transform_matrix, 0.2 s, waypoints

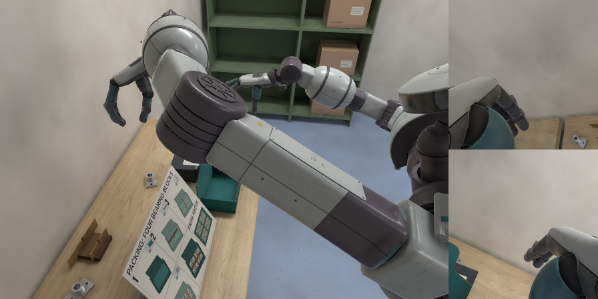R 721 -495 294, 37 15 -92, 91 13 39, 119, tips 21 -14 152, 30 130 154, 6 130 154. L 808 48 523, -11 32 -94, -58 -79 -20, 40, tips 21 -28 153, 30 -88 155, 6 -89 154. Base. Camera 248 651 1018, 34 -71 -61, -91 -42 -1
right matrix: -0.176 0.913 0.368 0.721 0.981 0.130 0.147 -0.495 0.087 0.387 -0.918 0.294; gripper: 0.119; thumb: 0.021 -0.014 0.152; index: 0.030 0.130 0.154; middle: 0.006 0.130 0.154
left matrix: 0.808 -0.579 -0.106 0.808 -0.523 -0.789 0.321 0.048 -0.269 -0.204 -0.941 0.523; gripper: 0.040; thumb: 0.021 -0.028 0.153; index: 0.030 -0.088 0.155; middle: 0.006 -0.089 0.154
base: 0.000 0.000 0.000

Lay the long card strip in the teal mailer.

right matrix: -0.176 0.913 0.367 0.720 0.981 0.130 0.147 -0.496 0.086 0.386 -0.918 0.294; middle: 0.006 0.130 0.155
left matrix: 0.808 -0.579 -0.104 0.808 -0.524 -0.789 0.321 0.047 -0.269 -0.205 -0.941 0.524; thumb: 0.022 -0.028 0.153; index: 0.030 -0.088 0.154; middle: 0.006 -0.088 0.154
base: 0.028 0.031 -0.063
